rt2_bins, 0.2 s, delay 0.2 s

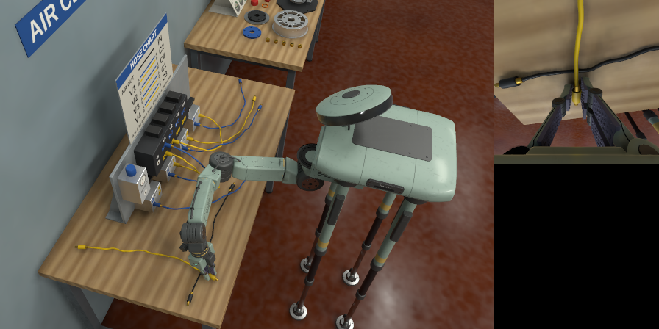R 495 476 22, -20 4 -98, -20 -98 0, 15. Base. Camera 216 1169 1528, 15 -63 -76, -96 -28 4

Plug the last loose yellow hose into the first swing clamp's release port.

0 130 125 143 128 128 126 255 128 128 128
